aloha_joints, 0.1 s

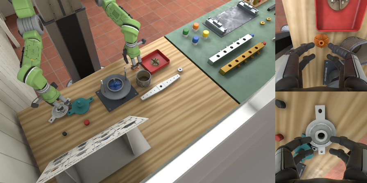R joints 19 -26 49 75 149 115 -80, 424 -284 34, 11 9 -99, -91 -39 -14, 42, tips 19 -29 131, 18 29 131, -18 29 130, -18 -29 131. L joints -6 -29 61 67 138 121 -36, 423 163 51, 0 0 -100, 100 0 0, 34, tips 18 25 147, 18 -25 147, -18 -25 146, -18 25 146. Torso joints 841. Base. Camera 1019 -218 901, -43 30 -85, 58 82 0
[-0.102, -0.514, 1.061, 1.167, 2.412, 2.117, -0.625, 0.27, 0.018, 0.025, 0.147, 0.018, -0.025, 0.147, -0.018, -0.025, 0.146, -0.018, 0.025, 0.146, 0.334, -0.454, 0.861, 1.306, 2.603, 2.004, -1.399, 0.33, 0.019, -0.029, 0.131, 0.018, 0.029, 0.131, -0.018, 0.029, 0.130, -0.018, -0.029, 0.131, 0.841, 0.000, 0.000, 0.000]

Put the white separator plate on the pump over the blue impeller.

[-0.102, -0.514, 1.061, 1.167, 2.412, 2.117, -0.625, 0.27, 0.018, 0.025, 0.147, 0.018, -0.026, 0.147, -0.018, -0.025, 0.146, -0.018, 0.024, 0.147, 0.335, -0.440, 0.833, 1.293, 2.623, 1.966, -1.383, 0.33, 0.019, -0.029, 0.130, 0.018, 0.029, 0.131, -0.018, 0.029, 0.130, -0.018, -0.029, 0.131, 0.841, 0.000, 0.000, 0.000]
